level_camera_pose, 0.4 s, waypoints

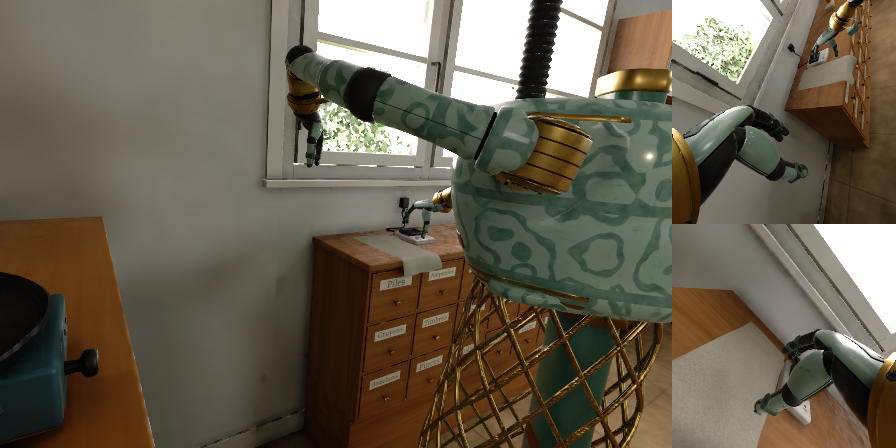R 260 254 1142, -18 95 25, -54 -31 78, 72, tips 13 -3 104, 18 82 105, 3 82 105. L -46 53 813, 0 100 -1, -12 -1 -99, 46, tips 13 -9 105, 17 -69 105, 3 -69 105. Camera 1088, 2 22 97, 100 -7 0
R565564536482595525446469578072t500500500i500500500m500500500 L489513453500600499488499401046t500500500i500500500m500500500

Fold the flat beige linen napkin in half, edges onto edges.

R555566546493599510447488584072t500499500m501499500 L488513453500600499488499401046m500499500
